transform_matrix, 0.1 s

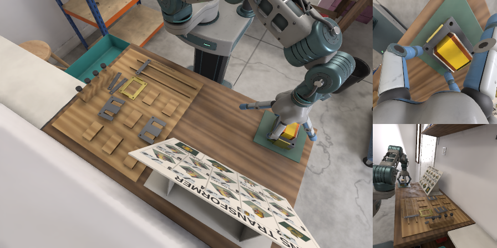R 369 470 55, 0 0 -100, 100 4 0, 78, tips 0 -49 157, 125 0 138, 0 49 157, -124 0 138. Base. Camera 758 335 617, -37 -21 -91, -51 86 1
matrix: -0.039 0.999 0.001 0.369 0.999 0.039 0.003 0.470 0.003 0.002 -1.000 0.055; gripper: 0.078; thumb: 0.000 -0.049 0.157; index: 0.125 0.000 0.138; middle: 0.000 0.049 0.157; ring: -0.124 0.000 0.138
base: 0.000 0.000 0.000

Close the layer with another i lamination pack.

matrix: -0.039 0.999 0.002 0.370 0.999 0.039 0.003 0.467 0.003 0.002 -1.000 0.061; gripper: 0.083; thumb: 0.000 -0.052 0.157; index: 0.124 0.000 0.138; middle: 0.000 0.051 0.157; ring: -0.124 0.000 0.139
